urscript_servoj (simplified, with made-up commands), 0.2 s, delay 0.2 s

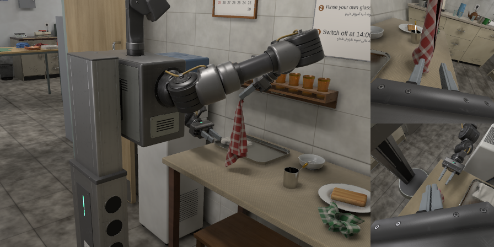R joints 117 35 -112 98 -47 59 37, 471 -132 348, -42 58 -70, 73 68 12, 1. L joints 54 38 -84 105 -18 14 52, 452 -7 129, -1 -97 -24, -100 1 0, 34. Torso joints 704. Base. Camera -636 -1086 689, 61 73 -31, 77 -64 2
right: servoj([2.0349, 0.6177, -1.9496, 1.7020, -0.8288, 1.0356, 0.6514])
right: rq_move(253)
left: servoj([0.9505, 0.6563, -1.4618, 1.8404, -0.3107, 0.2515, 0.9148])
left: rq_move(176)
set_torso([0.704])
set_base([0.000, 0.000, 0.0000])

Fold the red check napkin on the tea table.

right: servoj([2.0129, 0.6561, -1.9165, 1.7410, -0.8169, 0.9762, 0.7210])
right: rq_move(255)
left: servoj([0.9581, 0.6526, -1.4653, 1.8376, -0.3214, 0.2413, 0.9161])
set_base([0.000, 0.000, 0.0002])
